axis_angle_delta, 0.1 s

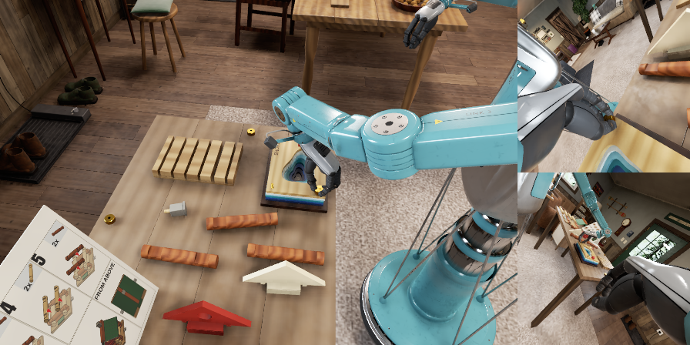R 340 -414 203, 16 30 -94, 47 81 34, 12, tips 16 33 125, 21 60 126, 4 60 125. L 455 179 70, 0 0 -100, 98 -19 0, 5, tips 21 -39 123, 26 -60 126, 5 -57 125. Base. Camera 354 795 748, 27 -64 -72, -92 -40 1

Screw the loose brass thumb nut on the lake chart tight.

right position: 0.0 0.1 0.0; gripper: 1.1; thumb: 0.0 0.0 0.0; index: 0.0 0.0 0.0; middle: 0.0 0.0 0.0
left position: 0.0 0.4 -0.1; rotation: 0.00 0.00 -1.00 6.0; gripper: 0.0; thumb: -0.4 -1.6 -0.6; index: -0.4 1.1 -0.4; middle: 0.1 0.8 -0.4
base: 0.0 0.0 0.0
